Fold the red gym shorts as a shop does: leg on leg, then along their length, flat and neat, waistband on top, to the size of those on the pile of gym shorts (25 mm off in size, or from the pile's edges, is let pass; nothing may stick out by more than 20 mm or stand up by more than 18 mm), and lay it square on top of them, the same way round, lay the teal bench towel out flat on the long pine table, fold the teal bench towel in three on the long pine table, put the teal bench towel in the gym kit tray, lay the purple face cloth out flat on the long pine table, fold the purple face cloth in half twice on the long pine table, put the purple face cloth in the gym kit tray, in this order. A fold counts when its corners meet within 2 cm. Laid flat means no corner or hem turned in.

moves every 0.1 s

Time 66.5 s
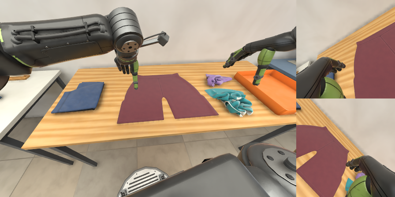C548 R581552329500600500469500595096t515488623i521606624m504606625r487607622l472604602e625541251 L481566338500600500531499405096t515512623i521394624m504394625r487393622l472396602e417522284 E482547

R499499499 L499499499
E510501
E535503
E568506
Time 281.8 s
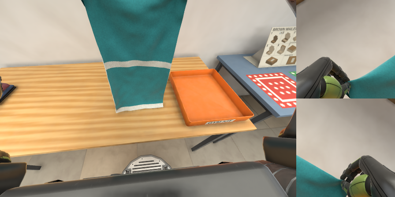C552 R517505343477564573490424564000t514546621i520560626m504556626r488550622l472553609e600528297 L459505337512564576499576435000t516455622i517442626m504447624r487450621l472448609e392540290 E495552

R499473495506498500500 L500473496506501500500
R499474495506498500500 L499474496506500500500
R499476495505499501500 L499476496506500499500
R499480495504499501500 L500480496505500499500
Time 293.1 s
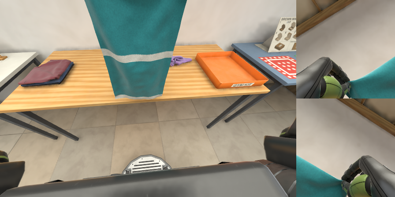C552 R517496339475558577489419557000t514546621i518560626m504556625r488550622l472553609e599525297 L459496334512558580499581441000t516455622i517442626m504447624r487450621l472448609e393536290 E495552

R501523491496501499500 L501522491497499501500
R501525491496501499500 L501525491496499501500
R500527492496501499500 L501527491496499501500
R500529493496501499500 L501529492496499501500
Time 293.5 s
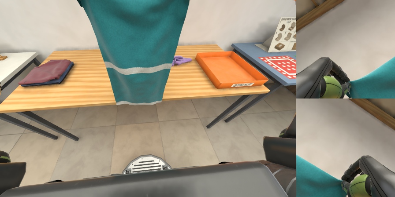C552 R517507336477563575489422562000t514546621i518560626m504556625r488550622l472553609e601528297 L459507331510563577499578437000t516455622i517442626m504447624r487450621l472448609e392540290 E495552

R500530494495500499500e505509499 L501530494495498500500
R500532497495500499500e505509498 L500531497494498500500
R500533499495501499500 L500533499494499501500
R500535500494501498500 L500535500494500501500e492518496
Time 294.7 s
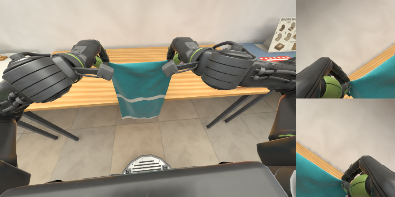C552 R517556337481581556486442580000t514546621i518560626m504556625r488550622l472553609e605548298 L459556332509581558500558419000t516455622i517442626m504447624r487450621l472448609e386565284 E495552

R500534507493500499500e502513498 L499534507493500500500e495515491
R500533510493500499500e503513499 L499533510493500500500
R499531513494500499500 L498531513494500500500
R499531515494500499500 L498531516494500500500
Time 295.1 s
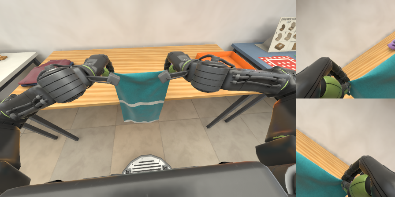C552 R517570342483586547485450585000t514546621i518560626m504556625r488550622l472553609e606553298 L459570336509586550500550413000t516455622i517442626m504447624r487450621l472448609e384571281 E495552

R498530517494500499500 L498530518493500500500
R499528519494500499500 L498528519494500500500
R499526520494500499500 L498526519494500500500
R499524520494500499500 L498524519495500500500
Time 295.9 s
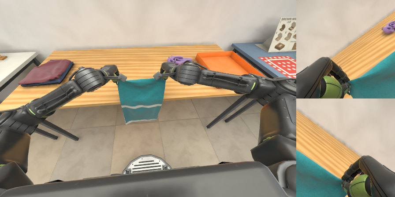C552 R515593358485594532483466592000t514546621i518560626m504556625r488550622l472553609e602561300 L457593353509594534500534406000t516455622i517442626m504447624r487450621l472448609e387579280 E495552

R499513515497501499500 L498513515497500500500
R499507508498500500500 L498508508498500500500
L499502502
hold
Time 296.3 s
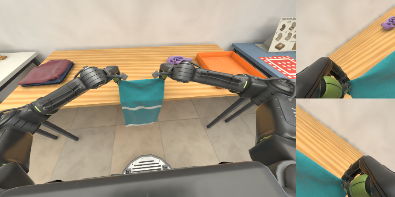C552 R515597362486595528483470594000t514546621i518560626m504556625r488550622l472553609e600562301 L457598357509595530500530405000t516455622i517442626m504447624r487450621l472448609e388580280 E495552

R501498499
hold
hold
hold
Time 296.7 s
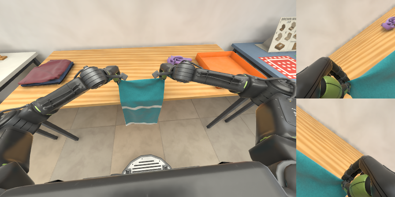C552 R515597362486595529483469594000t514546621i518560626m504556625r488550622l472553609e600563301 L457597357509595530500531405000t516455622i517442626m504447624r487450621l472448609e388580281 E495552

hold
hold
hold
hold
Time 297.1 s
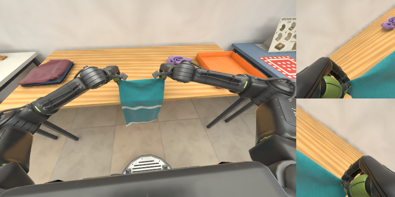C552 R515597362486595529483469594000t514546621i518560626m504556625r488550622l472553609e600563301 L457597357509595531500531405000t516455622i517442626m504447624r487450621l472448609e388580281 E495552

hold
hold
hold
hold
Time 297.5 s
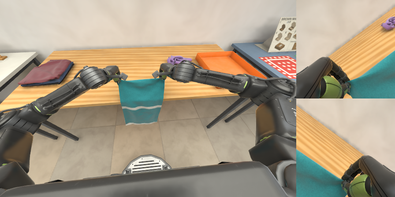C552 R515597362486595529483469594000t514546621i518560626m504556625r488550622l472553609e600563301 L457597357509595531500531405000t516455622i517442626m504447624r487450621l472448609e388580281 E495552

hold
hold
hold
hold
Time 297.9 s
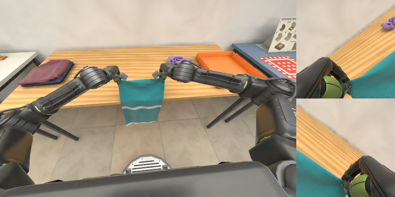C552 R515597362486595529483469594000t514546621i518560626m504556625r488550622l472553609e600563301 L457597357509595531500531405000t516455622i517442626m504447624r487450621l472448609e388580281 E495552

hold
hold
hold
hold
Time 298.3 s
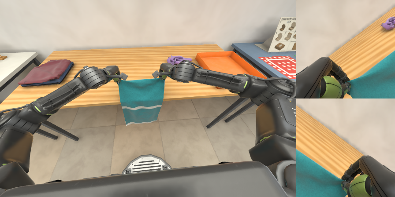C552 R515597362486595529483469594000t514546621i518560626m504556625r488550622l472553609e600563301 L457597357509595531500531405000t516455622i517442626m504447624r487450621l472448609e388580281 E495552

hold
hold
hold
hold
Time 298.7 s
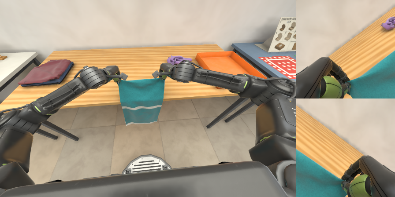C552 R515597362486595529483469594000t514546621i518560626m504556625r488550622l472553609e600563301 L457597357509595531500531405000t516455622i517442626m504447624r487450621l472448609e388580281 E495552

hold
hold
hold
hold
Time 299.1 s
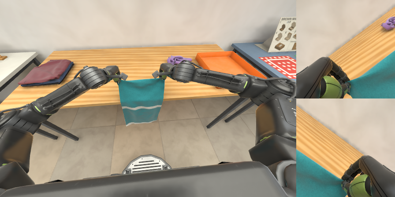C552 R515597362486595529483469594000t514546621i518560626m504556625r488550622l472553609e600563301 L457597357509595531500531405000t516455622i517442626m504447624r487450621l472448609e388580281 E495552

hold
hold
hold
hold
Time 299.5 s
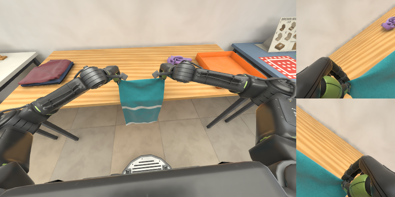C552 R515597362486595529483469594000t514546621i518560626m504556625r488550622l472553609e600563301 L457597357509595531500531405000t516455622i517442626m504447624r487450621l472448609e388580281 E495552

hold
hold
B501500500
B506500500
B515500500
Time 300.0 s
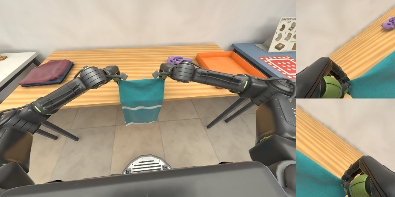C552 R515597363486595529483469594000t514546621i518560626m504556625r488550622l472553609e600563302 L457597357509595531500531405000t516455622i517442626m504447624r487450621l472448609e388580282 E495552

B525500500
B534500500
B541500500
B547500500
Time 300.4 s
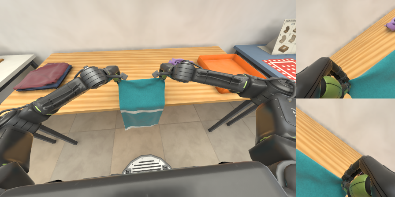C552 R515597363486595529483469594000t514546621i518560626m504556625r488550622l472553609e600563302 L457597357509595531500531405000t516455622i517442626m504447624r487450621l472448609e388580281 E495552

B552500500
B556500499
B558500499
B558500500
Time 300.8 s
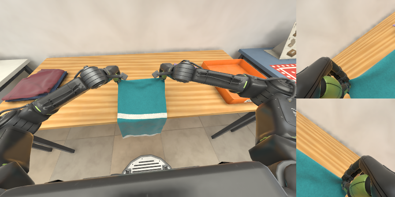C552 R515597363486595529483469594000t514546621i518560626m504556625r488550622l472553609e600563301 L457597357509595531500531405000t516455622i517442626m504447624r487450621l472448609e388580281 E495552

B556500500
B554499500
B549499500
B543500500
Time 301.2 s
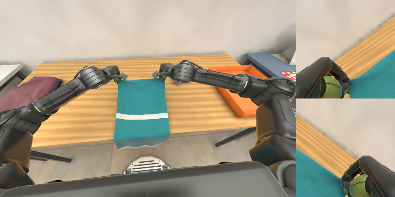C552 R515597362486595528483469594000t514546621i518560626m504556625r488550622l472553609e600562300 L457597357509595530500531405000t516455622i517442626m504447624r487450621l472448609e388580280 E495552

B535500499
B527500500
B519500500
B509500500
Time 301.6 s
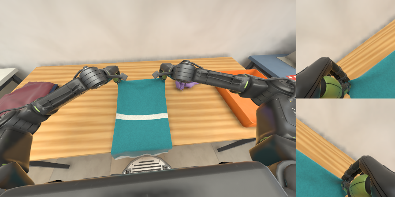C553 R515597361486595528483469594000t514546621i518560626m504556625r488550622l472553609e601562300 L457597356509595530500531405000t516455622i517442626m504447624r487450621l472448609e388580280 E495552

hold
hold
hold
hold
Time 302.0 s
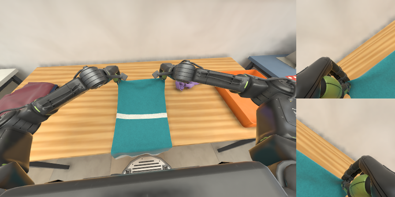C552 R515597362486595529483469594000t514546621i518560626m504556625r488550622l472553609e600562302 L457597357509595531500531405000t516455622i517442626m504447624r487450621l472448609e388580281 E495552

hold
hold
hold
hold
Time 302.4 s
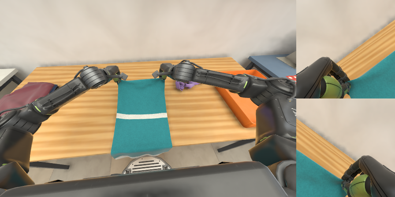C552 R515597362486595528483469594000t514546621i518560626m504556625r488550622l472553609e600563301 L457597357509595530500531405000t516455622i517442626m504447624r487450621l472448609e388580281 E495552

hold
R500499499 L500499499
hold
hold
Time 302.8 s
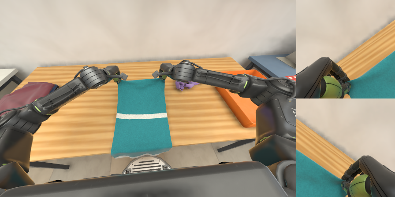C552 R515597362486595529483469594000t514546621i518560626m504556625r488550622l472553609e600563301 L457597357509595531500531405000t516455622i517442626m504447624r487450621l472448609e388580281 E495552

hold
hold
hold
hold
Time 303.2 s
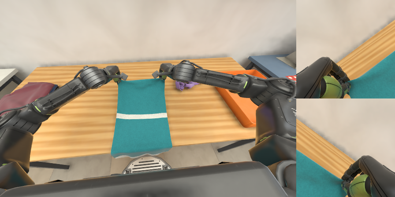C552 R515597362486595529483469594000t514546621i518560626m504556625r488550622l472553609e600563301 L457597357509595531500531405000t516455622i517442626m504447624r487450621l472448609e388580281 E495552

hold
hold
hold
hold
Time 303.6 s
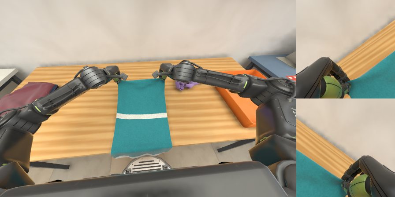C552 R515597362486595529483469594000t514546621i518560626m504556625r488550622l472553609e600563301 L457597357509595531500531405000t516455622i517442626m504447624r487450621l472448609e388580281 E495552

hold
R500503504499500500500 L499504504499500500500
R499508509 L499509509
R499512512498500499500 L499512512498500500500
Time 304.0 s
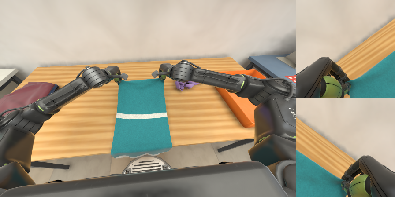C552 R514600365486595527483471594000t514546621i518560626m504556625r488550622l472553609e599563302 L457600360509595529500529404000t516455622i517442626m504447624r487450621l472448609e389581281 E495552

R499513514497500499500 L498513513497500500500
R499514515497500500500 L498514515497500500500
R499515516498500500500 L498515517497500500500
R500515518497500499500 L498515518497500500500
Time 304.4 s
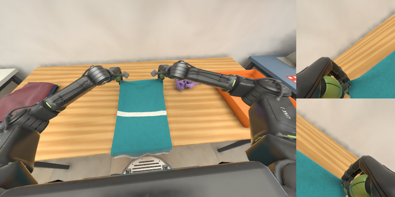C552 R514607372487596523483475595000t514546621i518560626m504556625r488550622l472553609e596566304 L456607367509597524500524403000t516455622i517442626m504447624r487450621l472448609e392582283 E495552

R499515520497500499500 L498515519497500500500
R499515521497500500500 L497515520497499500500
R499515521497501500500e486501508 L497515521497499500500
R499514522497501499500 L497514521497500500500
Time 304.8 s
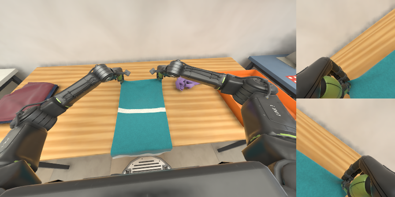C552 R513614381488598518483481597000t514546621i518560626m504556625r488550622l472553609e590567307 L455614376509598519501519402000t516455622i517442626m504447624r487450621l472448609e397583287 E495552

R499512522497500499500 L497513522497500500500
R499513522497501500500 L497513522497499500500
R499512522497502500500 L497512522497498500500
R499511522497502499500 L497512521496498500500
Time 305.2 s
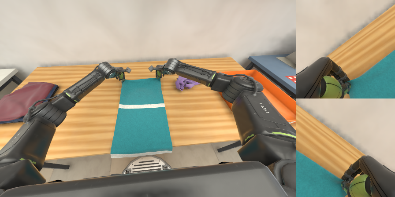C552 R512620391489599512484486598000t514546621i518560626m504556625r488550622l472553609e583568310 L454620385509599514502514401000t516455622i517442626m504447624r487450621l472448609e403583291 E495552

R499509521497502499500 L497510520496498500500
R500508520497502499500 L497509519497498500500
R500506518497502500500 L497507518497498500500
R500505516497502500500 L497506516497498500500
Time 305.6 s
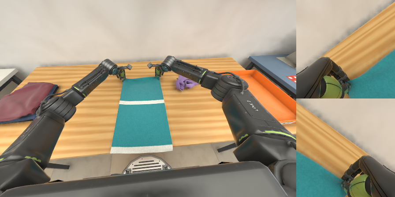C552 R511625399490599507486492599000t514546621i518560626m504556625r488550622l472553609e573569313 L454625394509599509504508400000t516455622i517442626m504447624r487450621l472448609e412582296 E495552

R500504514498502499500 L497504513498498501500
R501502508 L498502507
hold
R502498499
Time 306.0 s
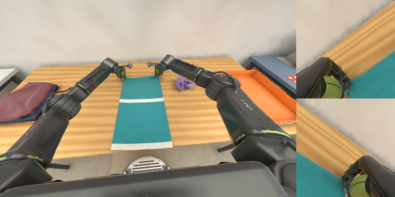C552 R511626402490599506487493599000t514546621i518560626m504556625r488550622l472553609e568570315 L453626396508599507505507400000t516455622i517442626m504447624r487450621l472448609e417580299 E495552

hold
hold
R502496499503501500500 L498497499503500500500
R502494499506501501500 L498494499506499500500e491501496
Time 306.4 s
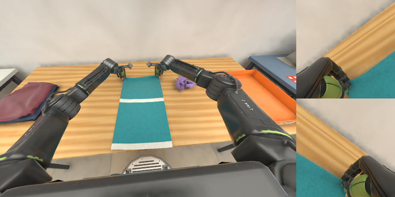C552 R511625402490599509488490599000t514546621i518560626m504556625r488550622l472553609e568570314 L453625397508599510506510401000t516455622i517442626m504447624r487450621l472448609e416580298 E495552

R502492498508501501500e510498499 L498492498508499501500
R501491498509500500500 L498491498509499501500
R502491499509500501500 L499491498510499501500
R502493499510501501500 L498492498510499501500
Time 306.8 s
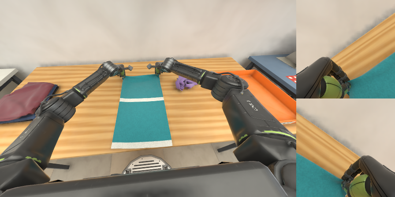C552 R511622402488597521488477597000t514546621i518560626m504556625r488550622l472553609e573569313 L453622397507597523507523403000t516455622i517442626m504447624r487450621l472448609e411582296 E495552

R502493499511501501500 L498493498511500501500
R501495499512501501500 L498494499512499501500
R502497500512501501500 L498497499512499501500
R502499501512501501500 L498498500513499501500m501506497
